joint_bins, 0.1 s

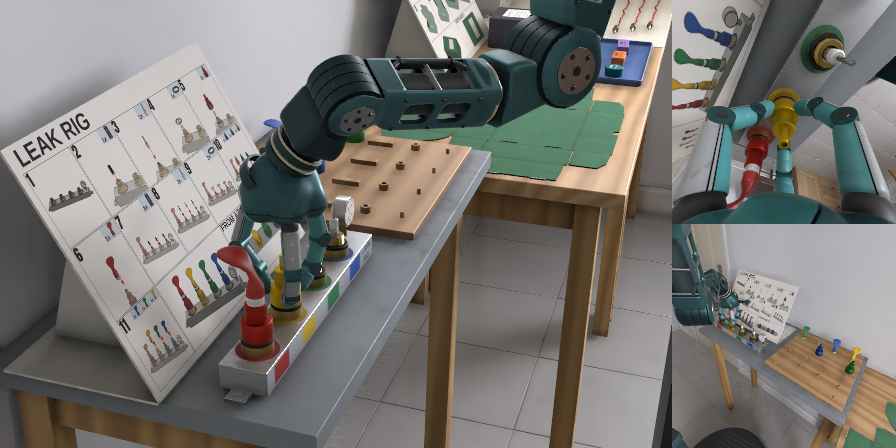R joints -35 9 89 -29 -70 -131, 439 192 55, 0 0 -100, -98 19 0, 28, tips 0 -21 151, 19 11 152, -19 11 151. Torso joints 842. Base. Camera 262 1167 605, 11 -90 -43, -99 -12 0

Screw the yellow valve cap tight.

125 133 121 118 113 155 22 128 128 128 128 128 128 128 128 128 128 128 128 128
